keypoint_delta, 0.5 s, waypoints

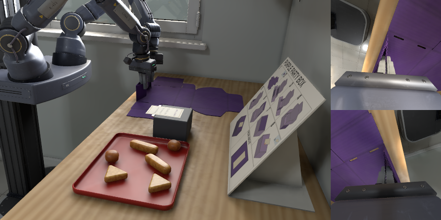R -75 379 1192, 9 99 14, -87 1 49, 2. L -51 383 1311, 3 99 -16, 100 -2 8, 2. Base. Camera 437, 2 38 93, 100 -5 0

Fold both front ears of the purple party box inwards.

R528504477483503470509502482 L533499508498502535517502514 B500500500
